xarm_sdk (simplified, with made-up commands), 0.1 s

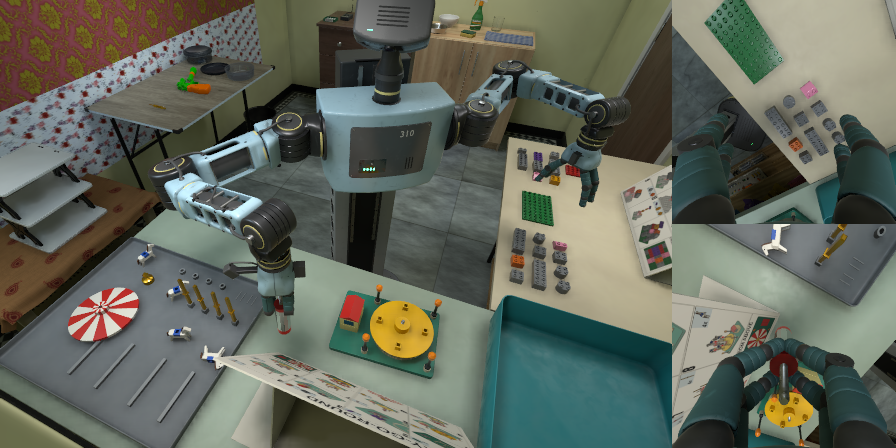R 421 -293 966, 0 -1 -100, -100 8 0, 0, tips 19 -6 130, 19 7 130, -19 9 131, -19 -10 130. L 169 505 977, 0 -1 -100, 92 39 0, 112, tips 19 66 131, 19 -66 131, -19 -66 131, -19 66 131. Base. Camera 838 -254 1575, -72 12 -69, 16 99 1
right.set_servo_cartesian([421.3, -293.3, 966.2, -179.8, -0.6, -94.7])
right.set_gripper_position(0)
right.move_thumb(19.3, -5.7, 129.8)
right.move_index(18.6, 6.7, 129.6)
right.move_middle(-18.6, 8.6, 130.5)
right.move_ring(-18.6, -9.6, 130.2)
left.set_servo_cartesian([169.0, 504.7, 977.2, 179.9, 0.4, 113.1])
left.set_gripper_position(850)
left.move_thumb(18.6, 66.0, 131.1)
left.move_index(18.6, -66.1, 131.0)
left.move_middle(-18.6, -66.1, 131.0)
left.move_ring(-18.6, 66.1, 131.0)
base.move(0.0, 0.0, 0.0)

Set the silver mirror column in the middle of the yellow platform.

right.set_servo_cartesian([424.9, -209.2, 970.8, -180.2, 0.0, -72.7])
right.move_thumb(18.5, 1.3, 126.6)
right.move_index(18.6, -5.7, 123.2)
right.move_middle(-18.6, -6.2, 123.3)
right.move_ring(-18.6, 4.5, 123.5)
left.set_servo_cartesian([168.9, 504.6, 977.2, 180.0, 0.4, 113.1])
left.move_thumb(18.6, 66.1, 131.0)
base.move(-0.1, -0.2, 0.0)
